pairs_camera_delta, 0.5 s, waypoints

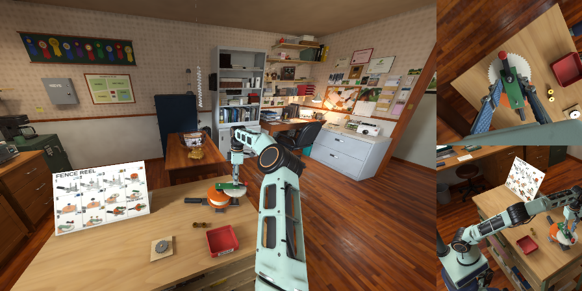R 99 191 840, 0 92 39, -1 39 -92, 41. Camera 682, 0 -92 -39

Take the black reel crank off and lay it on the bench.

position x=+0 y=+25 z=+10
